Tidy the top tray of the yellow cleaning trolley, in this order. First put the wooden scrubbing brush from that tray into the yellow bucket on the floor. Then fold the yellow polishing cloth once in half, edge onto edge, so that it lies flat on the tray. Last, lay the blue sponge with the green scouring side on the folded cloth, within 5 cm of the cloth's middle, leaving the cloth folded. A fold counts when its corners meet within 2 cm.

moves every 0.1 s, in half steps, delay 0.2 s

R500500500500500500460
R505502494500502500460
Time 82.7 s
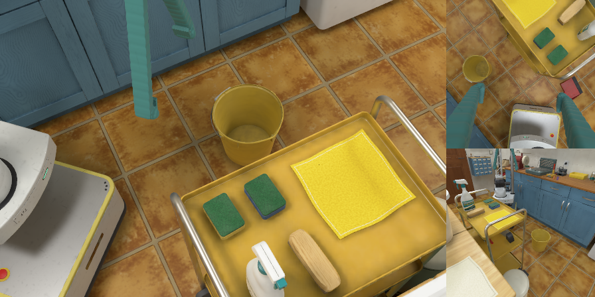C561 R460718413500600500468500405190e331620412

R513506488500504500460
R530514470500508500460
R549520454500512500460
R563528439500514500460
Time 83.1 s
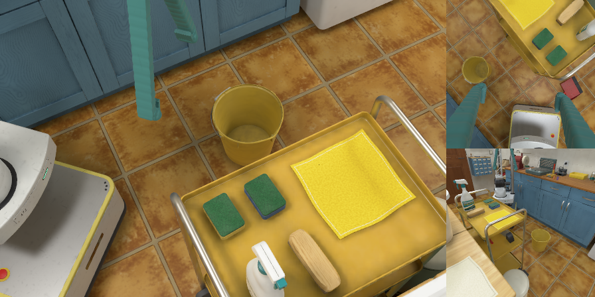C561 R463719410500600500465500406174e335620412

R571532430500518500460
R574534427498520499460
R576534427498520499460
R576532427497518497460
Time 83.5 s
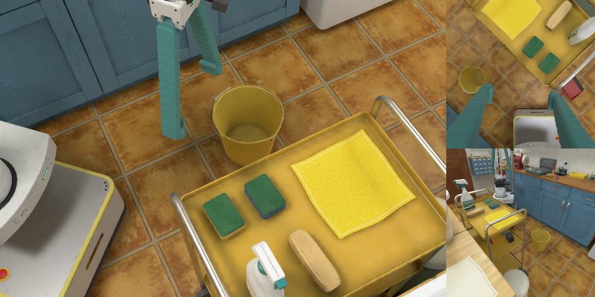C561 R477726396499600501454501411138e350624407

R576534427497518497460
R574532427497518497468
R576534427498520499500
R576532427498520499500
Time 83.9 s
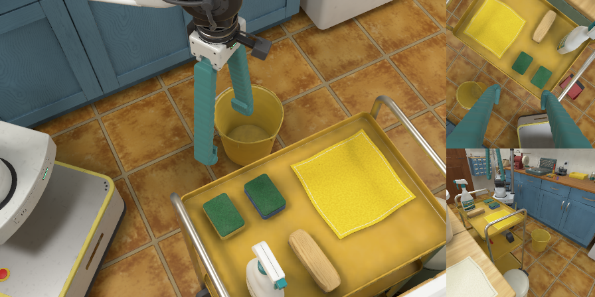C561 R493733381499600501442501419102e367631401

R576534427495518497500
R574532427495518497500
R574532427497518497500
R576534427499520496500
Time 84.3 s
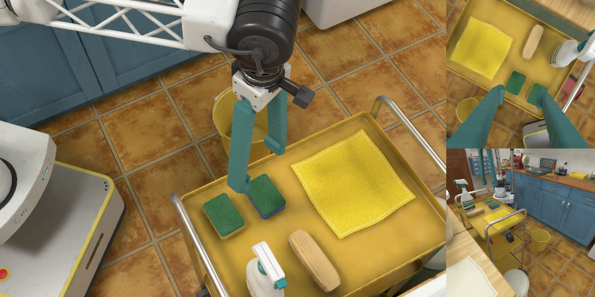C561 R509740365499600501431500428088e385640393

R576534427498520499500
R576536427498518499500
R574540427498518499500
R565548432497518497500
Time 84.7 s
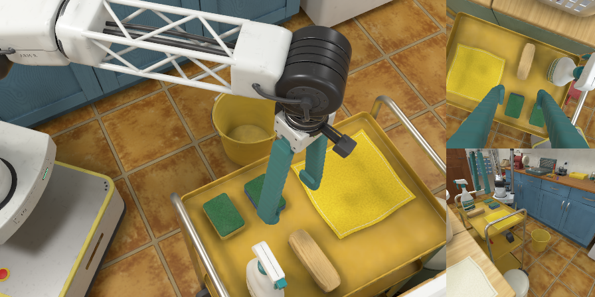C561 R526747349499600501422499438088e404653383

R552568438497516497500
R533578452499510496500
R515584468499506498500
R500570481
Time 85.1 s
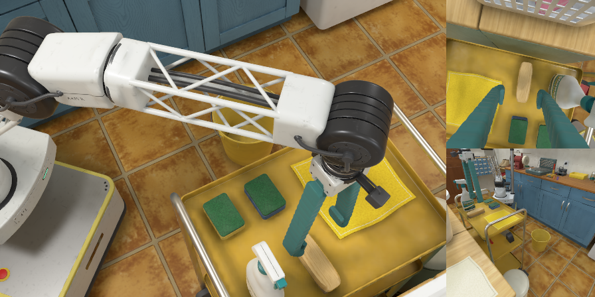C561 R537760336499600501415500447088e416665375

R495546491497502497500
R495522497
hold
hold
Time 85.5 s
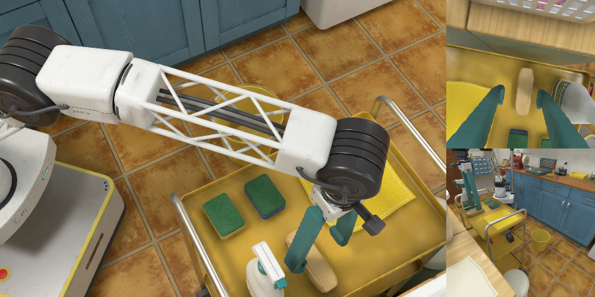C561 R537771334500600500414500449088e415665374

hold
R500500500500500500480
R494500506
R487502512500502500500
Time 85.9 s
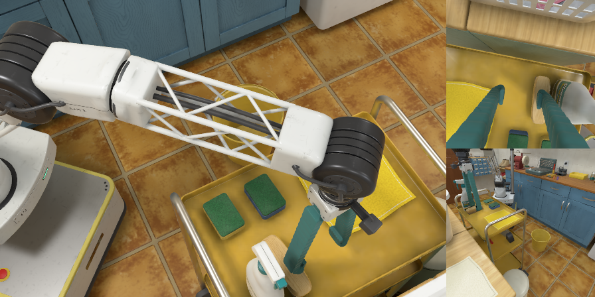C561 R537772334500600500414500449088e414664374

R474500525500504500500
R460502533500506500500
R446502542500506500500
R437506540500506500500
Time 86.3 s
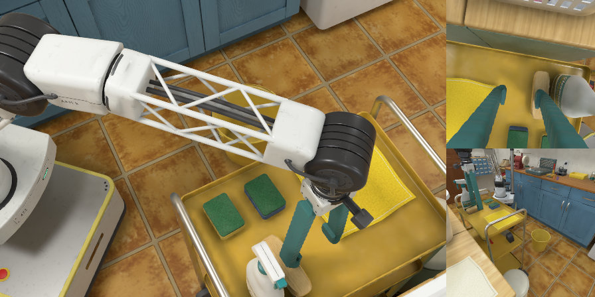C561 R531772339500600500413500451070e409658378

R436512517
R439518494501502502500
R457530484502502501500
R474536489
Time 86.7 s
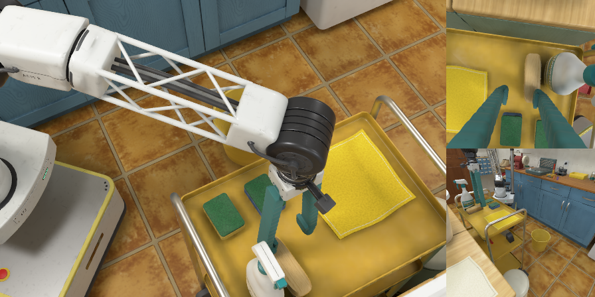C561 R518775342501600499411500454068e397649381

R488542493
R497542497
R500534500
R500522500
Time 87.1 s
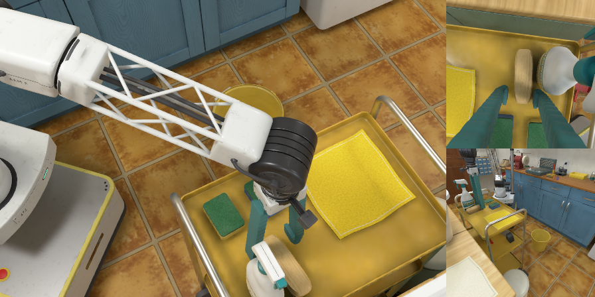C561 R515784341500600500411501454068e396648380

R500510500
R500504500
hold
R500500500500500500460
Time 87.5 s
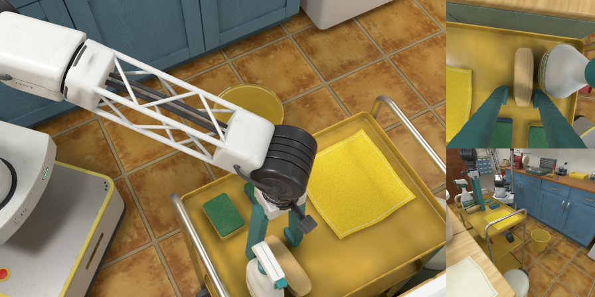C561 R515787341500600500411500454068e396649380

R500498500500500500460
R500500500500500500460
hold
R500500500500500500460
R500498500500500500460
R500498500500500500460
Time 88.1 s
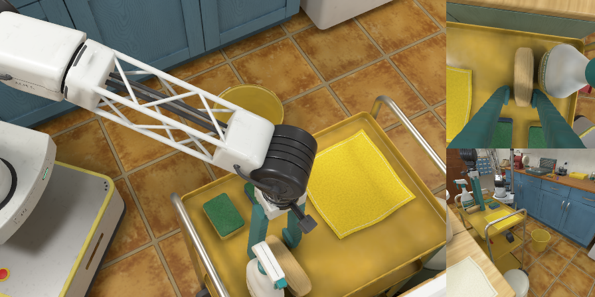C561 R515787341500600500411500454051e396649380

R500500500500500500490
R500500500500500500490
R500500500500500500490
hold
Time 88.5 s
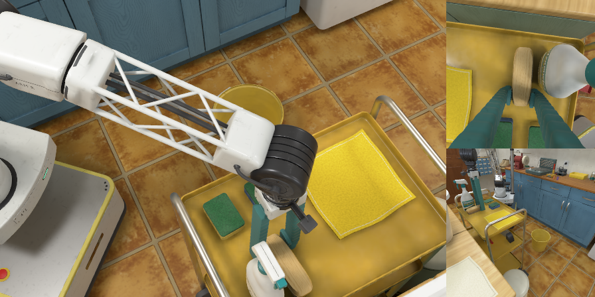C561 R515787341500600500411500454047e396649380

hold
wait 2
R501488502
R501472502
R501448504
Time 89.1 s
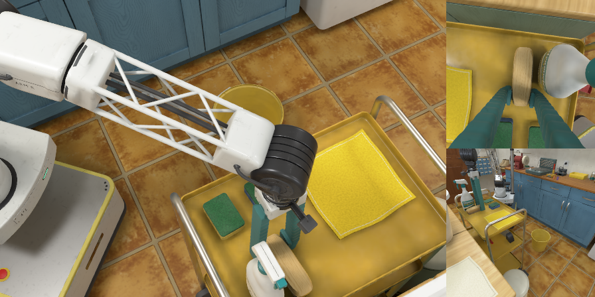C561 R515786341500600500411500454046e396649380

R502430508
R503418516
R501414525
R500420542
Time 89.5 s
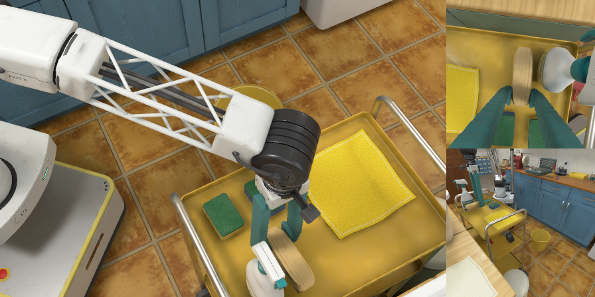C561 R515772343501600500411501454046e394647382

R498432561
R495452585
R491468601
R490486612
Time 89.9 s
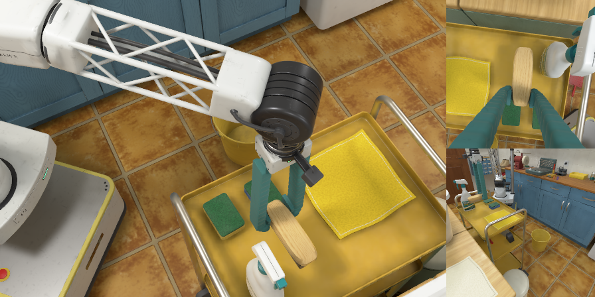C561 R515758355500600500411500454046e390644388

R491496614
R490498612
R488500612
R488498612
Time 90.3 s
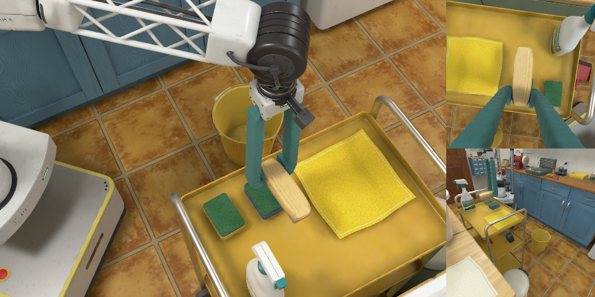C561 R513756379500600499411499454046e386640399

R488498612
R488502612
R490506612
R490510610
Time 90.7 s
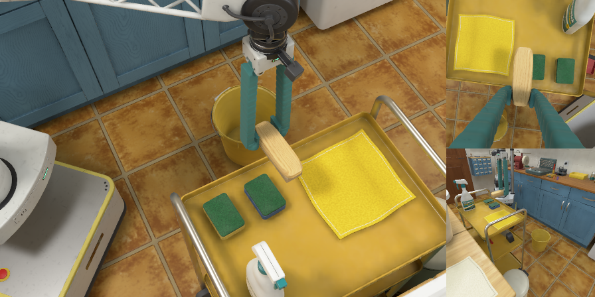C561 R510757403500600499411500454046e382637409

R490514610
R490518610
R490526610
R489534608
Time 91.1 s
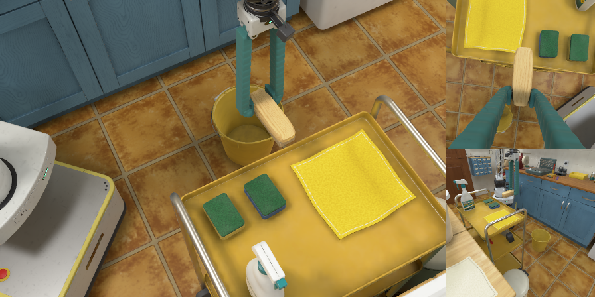C561 R508760427500600499411499454046e381637418

R491538605
R491544601
R493550599
R492556597
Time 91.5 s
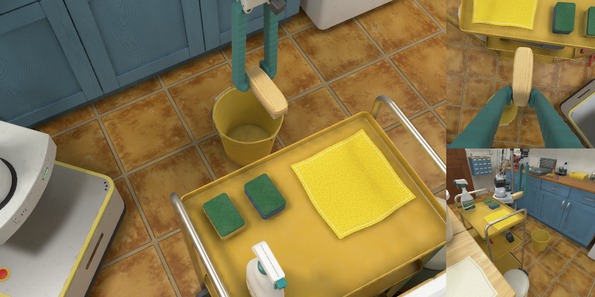C561 R506768450500600499411499454046e382638428

R491560595
R490564591
R494564590
R494566590
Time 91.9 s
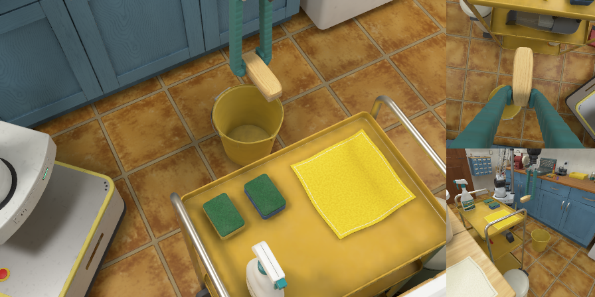C561 R504781470500600499411499454046e386641437

R492566590
R492566588
R492566588
R492566590
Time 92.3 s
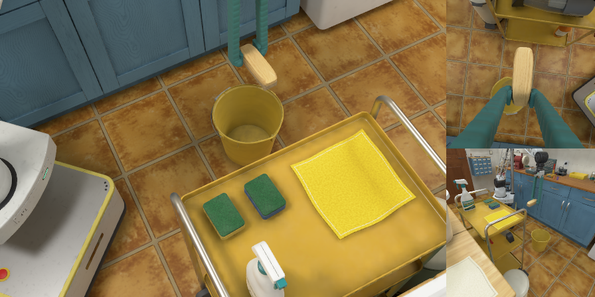C561 R503795489500600499411499454046e390646447

R493570588
R492572584
R493578580
R493582573
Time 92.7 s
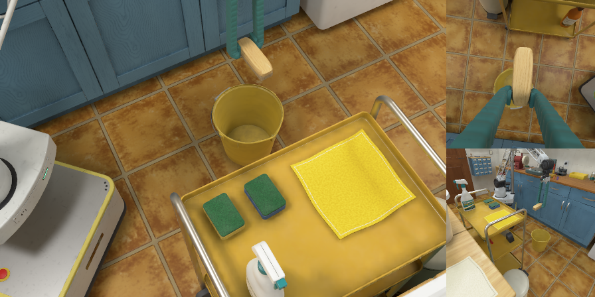C561 R501811508500600499411499454046e396652458

R496590568
R495594558
R494598550
R497602539
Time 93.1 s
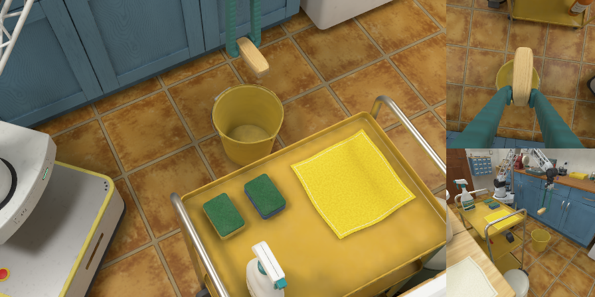C561 R500827521500600499411499454046e401659466

R497606532
R499608523
R498610515
R497610505
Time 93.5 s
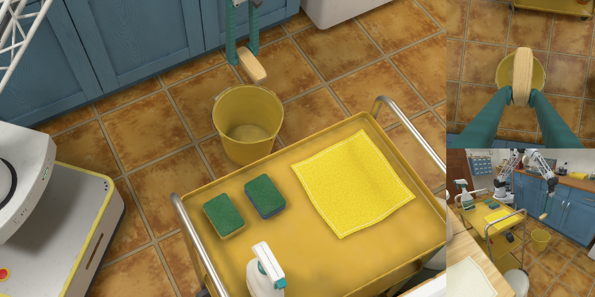C561 R500852530499600499411499454046e410672477

R498610501
R500610500
R500610500
R500598500
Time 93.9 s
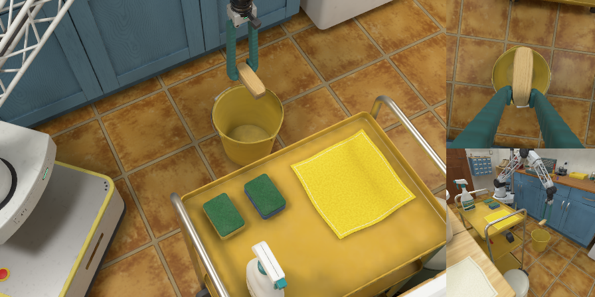C561 R499877531499600500411499454046e419683483

R500582500
R499556498
R499534498
R500514500
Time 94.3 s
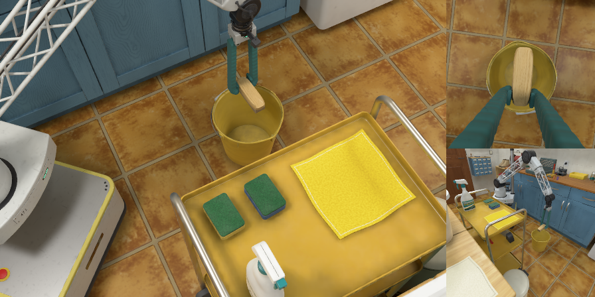C561 R499895531500600500411500454046e426694487

R500504500
hold
hold
hold
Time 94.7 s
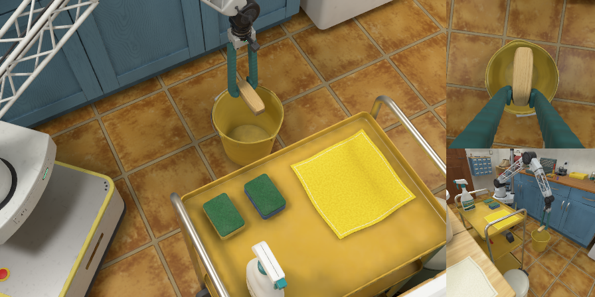C561 R499897531500600500411500454046e426695487

hold
R500510500
R499526502
R497552503
R495572506
R495592506
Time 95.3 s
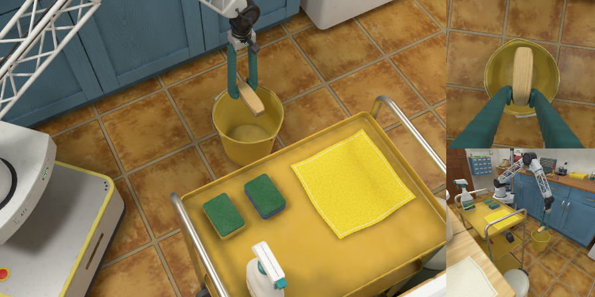C561 R499902531500600500411500454046e428699488

R495598506
R497604505
R497606503
R498606501
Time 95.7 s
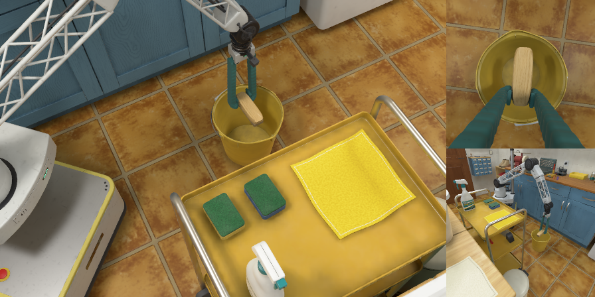C561 R498923532499600500411499454046e435713494

R498604501
R500604500
R502604499
R499604498
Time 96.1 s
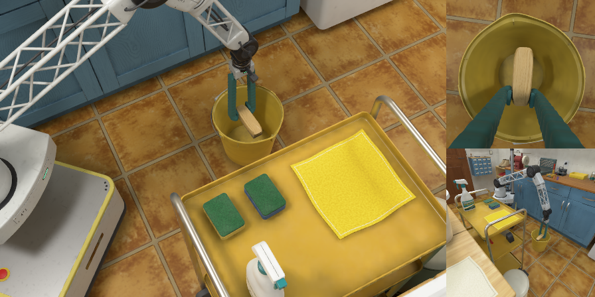C561 R498946533499600500411499454046e442731498

R500604500
R500600500
R499594498
R500574500
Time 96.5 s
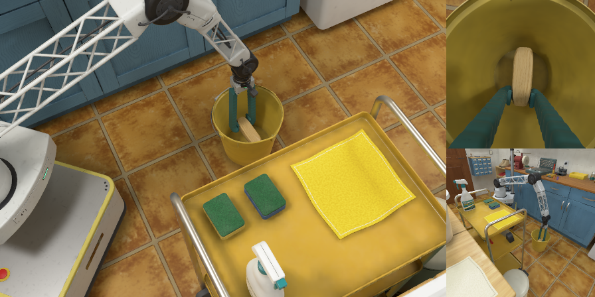C561 R498969532499600500411499454046e447750501

R498556499
R500538500
R500532500
R500526500
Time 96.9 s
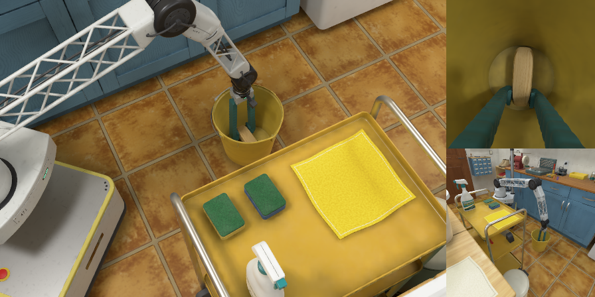C561 R498982532500600500411500454046e449761502

R500520500500500500521
R500512500
hold
R500498500
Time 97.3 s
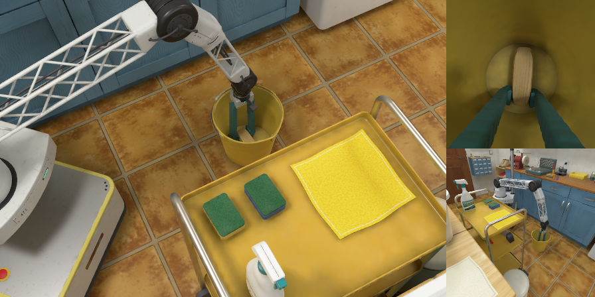C561 R498987532499600500411500454047e450766503

hold
hold
hold
hold
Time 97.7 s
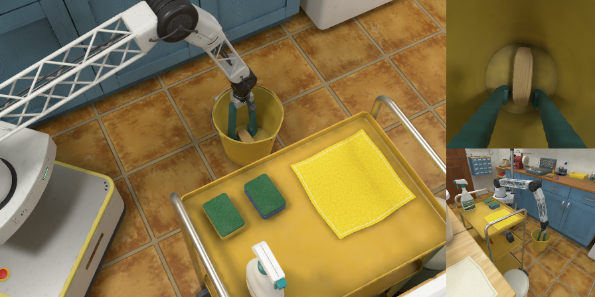C561 R498987532500600500411500454068e450766503

R500486500
R500468500
R500438500
R500416500
R502396501
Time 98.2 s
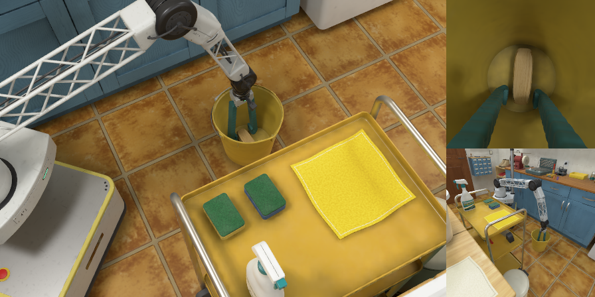C561 R498980532500600500411500454068e449759502

R500390500
R498384501
R500384500
R500386500
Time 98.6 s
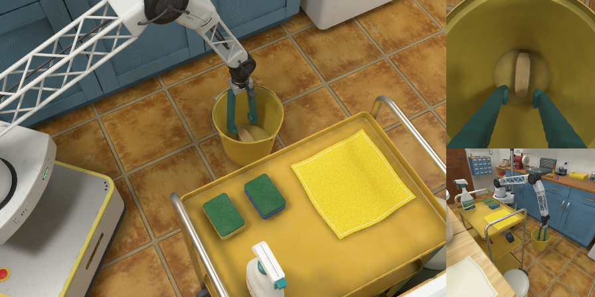C561 R498960532501600501411501454068e446744500

R500386500
R500386500
R500386500
R500386500499498502500
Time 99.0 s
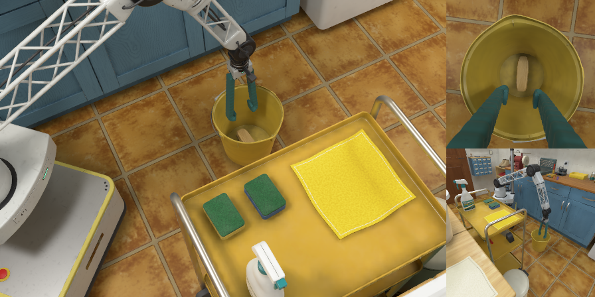C561 R498933532501600501411501454068e437719495

R500386500499494502481
R500386500499486502500
R500386500498476501500
R500386500498472501500
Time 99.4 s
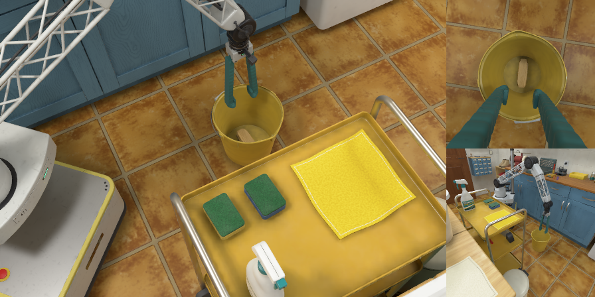C561 R498909532501600501414501449068e429701490

R500386500498470501500
R500386500498470501500
R500386500498472501500
R500386500498472501500
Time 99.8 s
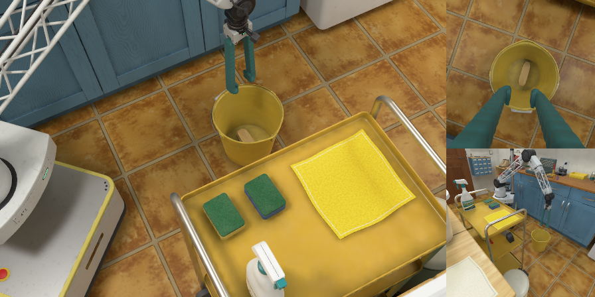C561 R498884532502600501427502432049e420686485

R500386500498470501500
R501386498498470501500
R502386493499470502500
R506388486499472502500
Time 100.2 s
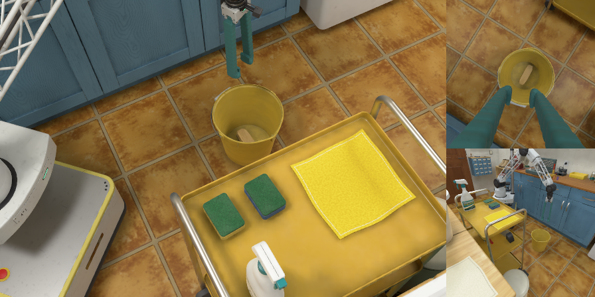C561 R498860532503600501443502418049e410673479

R512390478498472501500
R515392468498472501500
R519396459498472501500
R522402449498474501500
